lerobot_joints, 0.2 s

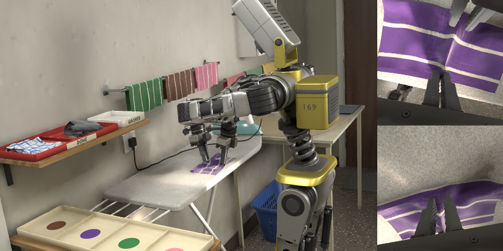R joints 82 16 -104 70 98 -80 -128, 467 -76 907, -21 -1 -98, 1 -100 1, 14. L joints 80 0 -106 95 64 -78 104, 373 -68 905, 24 2 -97, 4 -100 -1, 5. Torso joints 490. Base. Camera -519 1482 1513, 55 -80 -24, -84 -54 -10
{"right_j1.pos": 82.2, "right_j2.pos": 16.5, "right_j3.pos": -104.0, "right_j4.pos": 70.4, "right_j5.pos": 98.0, "right_j6.pos": -79.7, "right_j7.pos": -127.8, "right_grip.pos": 13, "left_j1.pos": 80.0, "left_j2.pos": 0.5, "left_j3.pos": -106.3, "left_j4.pos": 95.5, "left_j5.pos": 64.1, "left_j6.pos": -78.3, "left_j7.pos": 103.6, "left_grip.pos": 5, "t1.pos": 489.8, "forward.pos": 0.0, "left.pos": 0.0, "turn_left.pos": 0.0}

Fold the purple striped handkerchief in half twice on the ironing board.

{"right_j1.pos": 83.4, "right_j2.pos": 17.2, "right_j3.pos": -103.2, "right_j4.pos": 71.8, "right_j5.pos": 98.5, "right_j6.pos": -80.9, "right_j7.pos": -127.2, "right_grip.pos": 29, "left_j1.pos": 80.9, "left_j2.pos": 0.7, "left_j3.pos": -105.3, "left_j4.pos": 96.5, "left_j5.pos": 65.0, "left_j6.pos": -79.4, "left_j7.pos": 103.7, "left_grip.pos": 6, "t1.pos": 489.9, "forward.pos": 0.2, "left.pos": 0.0, "turn_left.pos": 0.0}
